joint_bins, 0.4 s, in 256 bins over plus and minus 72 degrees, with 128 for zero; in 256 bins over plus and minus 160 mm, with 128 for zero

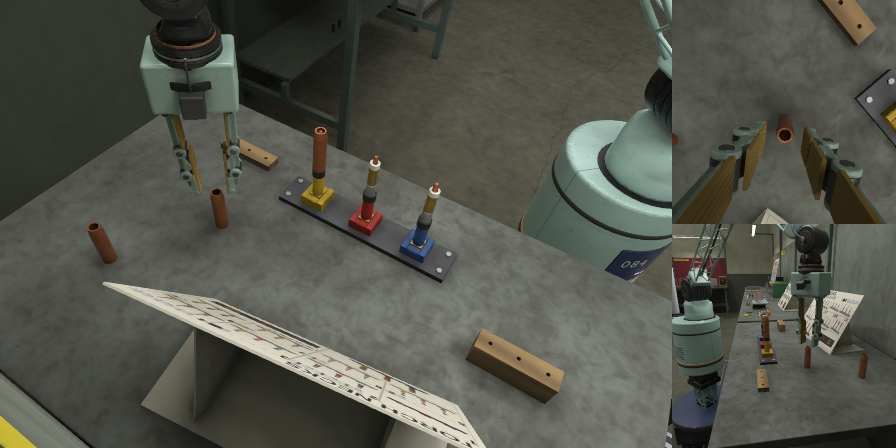R joints 96 41 87 0 51 90, -60 -853 122, 0 0 -100, 9 100 0, 44. Torso joints 50. Base. Camera 545 -819 699, -62 20 -76, 23 97 6

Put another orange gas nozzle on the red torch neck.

128 130 131 128 123 128 64 128 128 128 128
